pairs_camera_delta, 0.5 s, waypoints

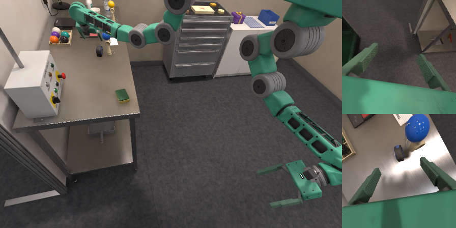R -534 -522 1204, -10 16 98, 99 8 9, 104. L 339 260 622, -86 38 33, -2 -68 73, 104. Base. Camera 831, 12 -63 -76

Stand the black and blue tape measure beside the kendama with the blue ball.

done
